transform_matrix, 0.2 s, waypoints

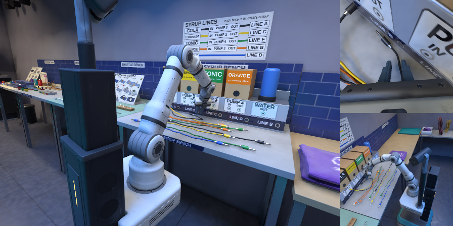R 670 145 47, 29 40 -87, 82 -57 1, 23. Base. Camera -331 -458 348, 72 64 -27, 67 -74 4
matrix: 0.492 0.821 0.290 0.670 0.715 -0.570 0.404 0.145 0.497 0.008 -0.868 0.047; gripper: 0.023
base: 0.000 0.000 0.000

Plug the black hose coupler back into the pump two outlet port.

matrix: 0.501 0.816 0.288 0.674 0.705 -0.578 0.411 0.142 0.502 -0.003 -0.865 0.031; gripper: 0.022
